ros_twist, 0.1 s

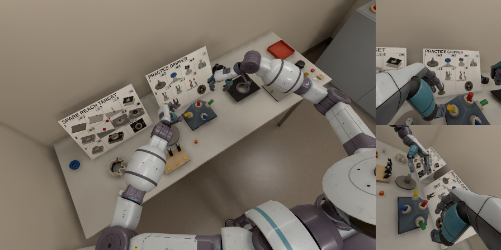R 799 -21 207, 7 3 -100, 53 85 7, 45, tips 22 25 153, 33 90 154, 9 91 154. L 749 261 190, 20 -58 -79, -97 -23 -8, 45, tips 21 -25 153, 34 -90 154, 9 -91 154. Base. Camera 208 386 1142, 42 -14 -90, -38 -93 -3

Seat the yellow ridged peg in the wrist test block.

right_twist: {linear: {x: 0.000, y: 0.000, z: 0.000}, angular: {x: 0.00, y: 0.00, z: 0.00}}
right_gripper: {position: 0.045}
right_thumb: {thumb_x: 0.000, thumb_y: 0.000, thumb_z: 0.000}
right_index: {index_x: 0.000, index_y: 0.000, index_z: 0.000}
right_middle: {middle_x: 0.000, middle_y: 0.000, middle_z: 0.000}
left_twist: {linear: {x: -0.003, y: 0.009, z: 0.023}, angular: {x: 0.00, y: 0.00, z: 0.00}}
left_gripper: {position: 0.045}
left_thumb: {thumb_x: 0.000, thumb_y: 0.000, thumb_z: 0.000}
left_index: {index_x: 0.000, index_y: 0.000, index_z: 0.000}
left_middle: {middle_x: 0.000, middle_y: 0.000, middle_z: 0.000}
cmd_vel: {linear: {x: 0.000, y: 0.000}, angular: {z: 0.00}}
